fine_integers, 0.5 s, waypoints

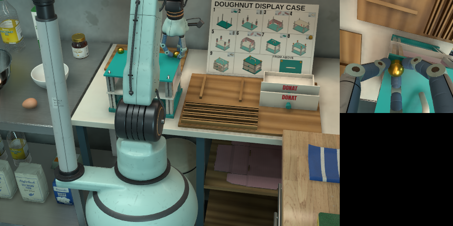R 475 -20 183, 0 0 -100, -95 30 0, 21, tips 0 -19 147, 16 9 147, -16 9 147. Base. Camera -1022 -283 1088, 77 15 -61, 17 -99 -3
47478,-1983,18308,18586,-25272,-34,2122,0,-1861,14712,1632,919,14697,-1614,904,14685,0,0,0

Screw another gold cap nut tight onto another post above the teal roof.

47539,-1974,18160,15215,-27424,-52,0,0,-411,13979,2,16,13757,23,-6,13746,12,4,-1
